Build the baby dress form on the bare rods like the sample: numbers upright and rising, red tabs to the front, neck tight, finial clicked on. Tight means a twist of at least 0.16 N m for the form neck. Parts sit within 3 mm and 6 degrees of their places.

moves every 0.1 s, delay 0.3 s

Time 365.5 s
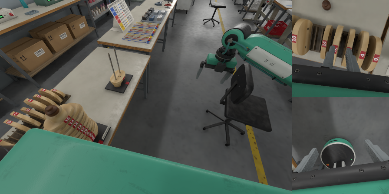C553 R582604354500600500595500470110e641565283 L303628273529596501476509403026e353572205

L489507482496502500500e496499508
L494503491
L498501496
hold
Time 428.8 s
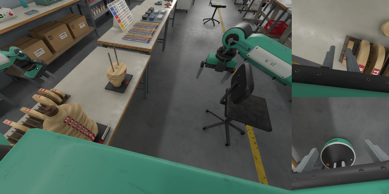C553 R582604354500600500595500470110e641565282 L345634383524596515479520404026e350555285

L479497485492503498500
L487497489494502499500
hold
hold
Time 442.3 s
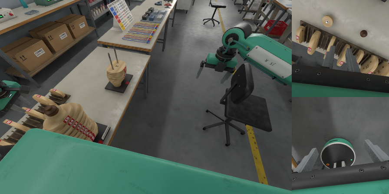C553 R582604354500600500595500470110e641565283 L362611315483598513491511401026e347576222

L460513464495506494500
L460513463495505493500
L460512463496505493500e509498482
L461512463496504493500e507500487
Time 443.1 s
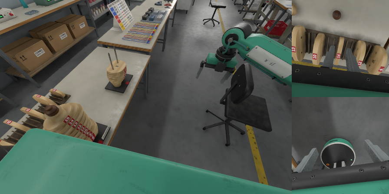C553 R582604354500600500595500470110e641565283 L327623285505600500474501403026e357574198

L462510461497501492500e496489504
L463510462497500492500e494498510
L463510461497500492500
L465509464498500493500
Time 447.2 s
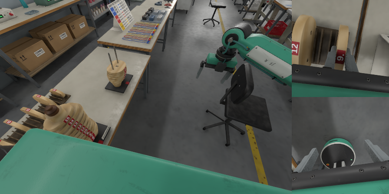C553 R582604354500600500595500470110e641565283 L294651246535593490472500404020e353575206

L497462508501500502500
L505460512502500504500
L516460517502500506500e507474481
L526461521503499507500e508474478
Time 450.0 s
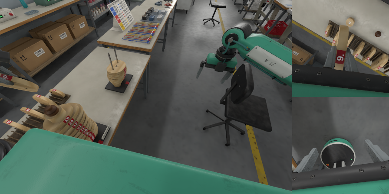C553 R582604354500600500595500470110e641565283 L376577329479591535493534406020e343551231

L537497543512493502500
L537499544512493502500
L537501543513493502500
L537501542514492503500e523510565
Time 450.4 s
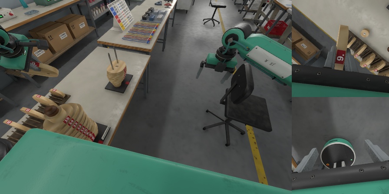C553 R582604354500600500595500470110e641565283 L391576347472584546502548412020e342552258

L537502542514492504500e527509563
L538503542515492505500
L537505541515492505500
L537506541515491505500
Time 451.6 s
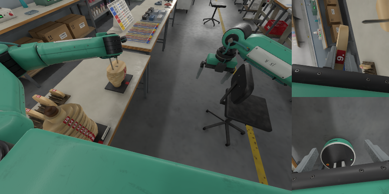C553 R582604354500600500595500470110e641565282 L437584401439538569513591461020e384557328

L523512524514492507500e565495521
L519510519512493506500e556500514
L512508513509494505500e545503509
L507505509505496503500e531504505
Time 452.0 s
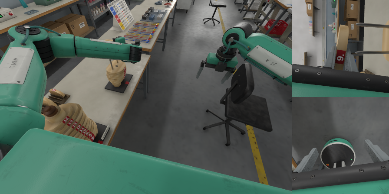C553 R582603353500600500595500470110e641565282 L450590414427514566506599485020e410550341

L502502504503498502500e517502502
Le507503501
L498498499500500500500
hold
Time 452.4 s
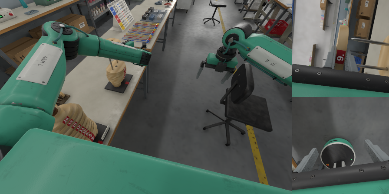C553 R582604353500600500595500470110e640565282 L456594421421500561500600499020e428550345

L499500499
L498506499500501500500e506501501
L497513500500502500500e509499501
L497516500e508505501
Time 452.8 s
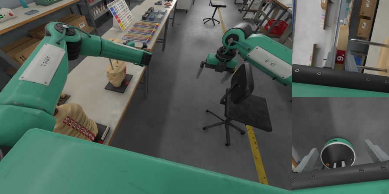C553 R582604353500600500595500470110e641565282 L457595421421500561500600500020e429550345

L498518499e507511501
L499522498
L499526499
L499534499
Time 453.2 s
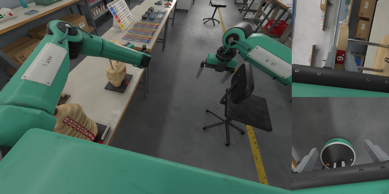C553 R582604353500600500595500470110e641565282 L456599422422500562500600500020e431550345

L500539499
L499539499500501500500
L499534499
L499525499
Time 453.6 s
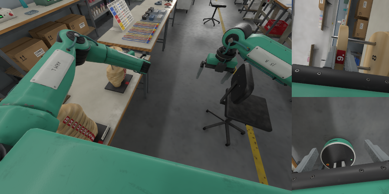C553 R582604353500600500595500470110e641565282 L456611422421500562500600500020e434558346

L500517499
L500508499
hold
hold
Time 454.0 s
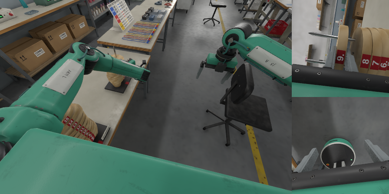C553 R582604353500600500595500470110e641565282 L456626422422500562500600500020e437568345

hold
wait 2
L498498499
hold
hold
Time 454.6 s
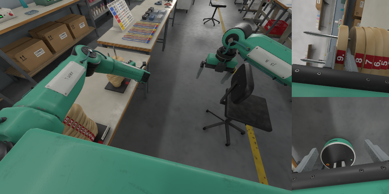C553 R582604353500600500595500470110e641565282 L456629421422500562500600500020e438570345

L499499499500500500514
L499499499500500500506
hold
hold
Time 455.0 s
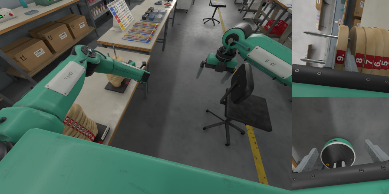C553 R582604353500600500595500470110e641565282 L456629421422501562500600500020e438570345

L500499499
L508499497
L517499494
L527499491
L532499489
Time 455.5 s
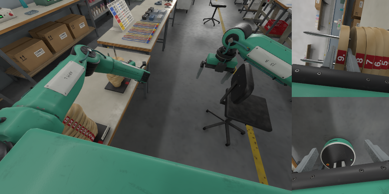C553 R582604354500600500595500470110e641565282 L456629422422501562501600499026e438570345

L524496489
L512493490498501499500e508491501
L499487487495502497500e494475503
L490480483492503495500e476467503
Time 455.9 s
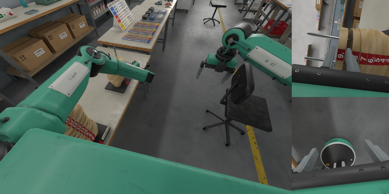C553 R582604353500600500595500470110e641565282 L464629419422501563501600499026e444571345

L481473477490504493500e458461501
L475468473488505491500
L472466471486506490500
L469468470485507490500
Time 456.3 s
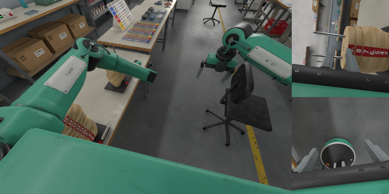C553 R582604353500600500595501470110e640565282 L466623414424508565504600493026e440562346

L466471469485508490500
L464474468485508490500
L461479468485509490500e428485463
L460484469486510490500e427493456
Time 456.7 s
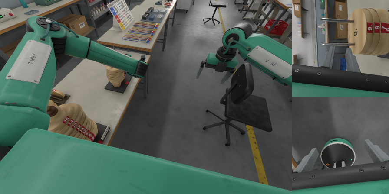C553 R582604353500600500595501470110e641565282 L455610402433530568515595473026e415544342

L457491469487510490500
L455496469487510490500
L453504471488511490500
L454510473490511490500
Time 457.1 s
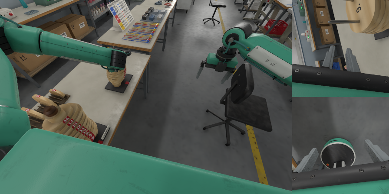C553 R582604354500600500595500470110e641565282 L440601390449553567523584451026e385536327

L454518475491511491500
L455522478492511492500
L456526480493511492500
L456527481494510493500
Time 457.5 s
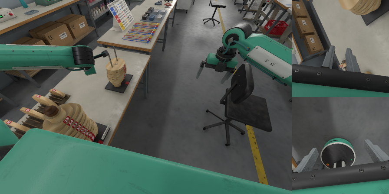C553 R582604354500600500595500470110e641565282 L420603378468570563525571434026e358543299

L455526480494510493500
L455524479494510493500e491520444
L455521478493510493500e496515452
L454520476492510494500
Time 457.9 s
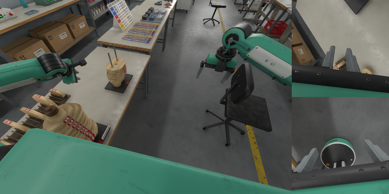C553 R582604354500600500595500470110e641565282 L402613370486580559521561423026e345558270

L454517475492510494500
L454516473491510494500e502509471
L454513473491511495500e502507477
L453512472491511495500e502505484
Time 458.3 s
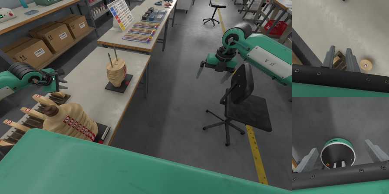C553 R582604354500600500595500470110e641565283 L382623361503586551515550415026e342566248

L452511471490510495500e501502491
L453508471490510495500e501503495
L453507470490510495500e500501501
L454506470490510495500e499498506
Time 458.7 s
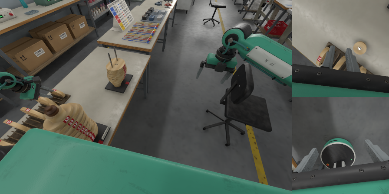C553 R582604354500600500595500470110e641565283 L362630350517591538505538408026e343569236

L453505469489510496500e498496512
L453504469489510496500e498495515
L452503469489510496500e497493522
L453502469489510496500
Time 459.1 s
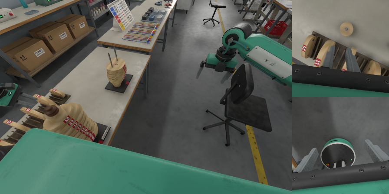C553 R582604354500600500595500470110e641565283 L341633338529593521494524403026e344570235

L457500471490509497500
L464499475491508498500
L473499481493506498500
L482499487495504499500
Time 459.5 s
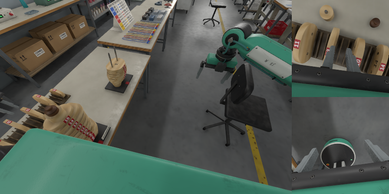C553 R582604354500600500595500470110e641565283 L321635325538593502481510402026e343567242

L491499493
hold
L501498498499501501500
hold
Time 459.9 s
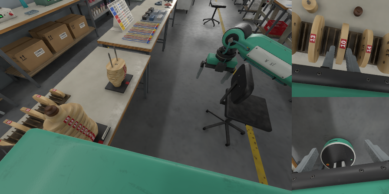C553 R582604354500600500595500470110e641565283 L309635317541591490472502404026e342564251

hold
hold
hold
L501499499
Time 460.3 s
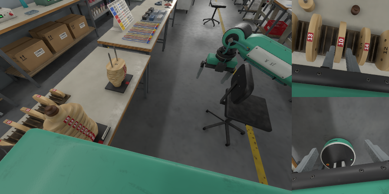C553 R582604354500600500595500470110e641565283 L308635317541591488471501404026e342563252

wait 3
L504505497500500500507
L508513496
L510518495e500506497
L511521495e500505498
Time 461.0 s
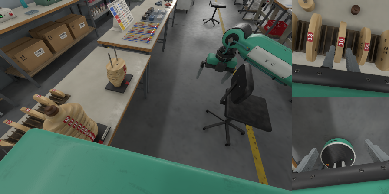C553 R582604354500600500595500470110e641565283 L308636317540591488471500404026e342563252

L511522495e501503497
L511520496
L509517496
L507512497
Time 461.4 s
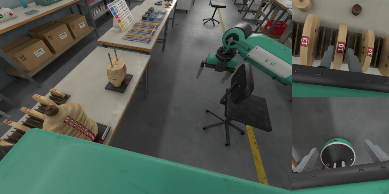C553 R582604354500600500595500470110e641565283 L312644315540591488471500404033e342565250

L504506498
hold
hold
hold
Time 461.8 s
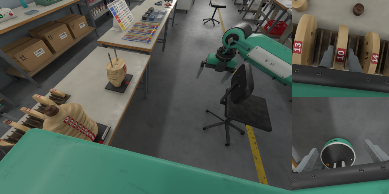C553 R582604354500600500595500470110e641565283 L315651314540591488471500404033e342565250

hold
L501498499500500500467
hold
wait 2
L498494499
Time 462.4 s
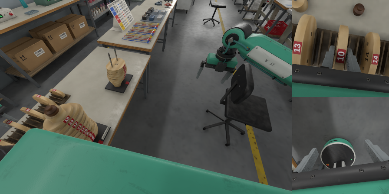C553 R582604354500600500595500470110e641565283 L315651314540591488471500404020e342565250

L495486500
L491476502
L489469503
L494466504501499501500
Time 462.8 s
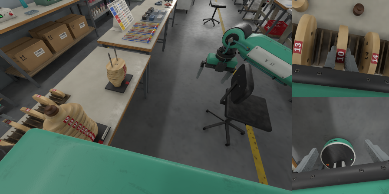C553 R582604354500600500595500470110e641565283 L315650314540591488471500404020e343565250

L503467506502498502500e500503489
L516470507504496503500
L531471509506495505500
L542473510507494507500
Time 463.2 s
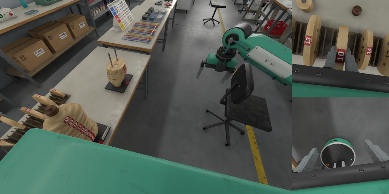C553 R583604354500600500595500470110e642565282 L311638316540591489472501404020e342564249

L549475511508493507500e505509465
L552478512509492507500e505510472
L552479514510492507500e505507476
L551479516510492506500e504505483
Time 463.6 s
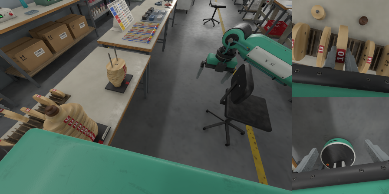C553 R583604354500600500595500470110e642565283 L325627321531595500479507402020e343566236

L551478518510492506500e502503492
L550478521511492507500e501503498
L549478522511491507500e499500504
L548477523512491507500e498499511
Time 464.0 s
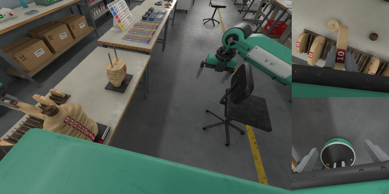C553 R582604354500600500595500470110e641565283 L346618327520597516490519402020e345570225

L547478525512491507500e496498519
L546477528513491508500
L544477530513491508500
L543477531514491507500
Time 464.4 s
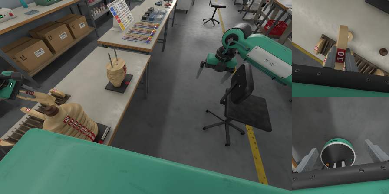C553 R582604354500600500595500470110e641565283 L366610337506594534499534406020e345570226

L542477533514491507500
L540477534515491507500
L539477537515491508500
L539479538515491508500
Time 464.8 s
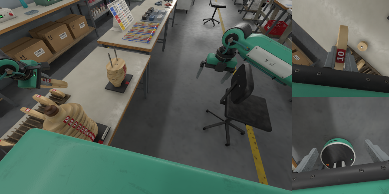C553 R582604354500600500595500470110e641565283 L385601350490586551507552415020e342566240

L540481539516490508500
L539484539516490507500
L539486539516490507500e530480575
L540490539516490508500e539480576
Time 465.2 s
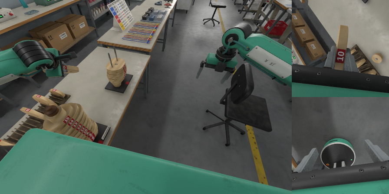C553 R582604354500600500595500470110e641565283 L401592366473571565511569429020e344558266

L540492538516490508500
L540495538516490508500
L539498538515490507500e557491562
L539501537515491507500e565483557
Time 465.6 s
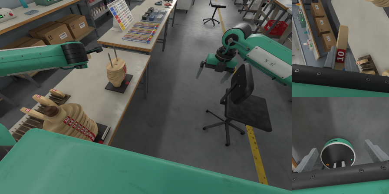C553 R582604354500600500595500470110e641565282 L417588383456551574512585449020e356549297

L538503537515491507500e570479551
L538505536515490507500e578482546
L538507536515490507500e582490540
L536508534513491506500e579498531
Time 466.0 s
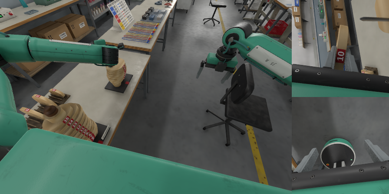C553 R582603354500600500595500470110e641565282 L434588400441529575509595470020e379544323

L530508530511492505500e567509522
L523507522509494504500e551518515
L516506515507496503500e535518509
L508504509504498502500e522512505
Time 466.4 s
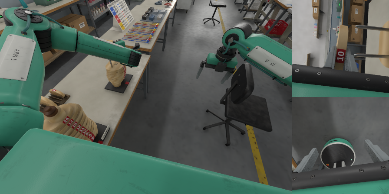C553 R582604353500600500595500470110e641565282 L449592415429508570503600491020e411539340

hold
hold
hold
L499499499
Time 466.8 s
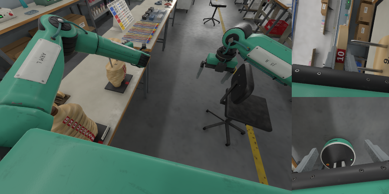C553 R582604353500600500595500470110e641565282 L456594421425499566499600500020e427545344

hold
hold
L498499499
hold
hold
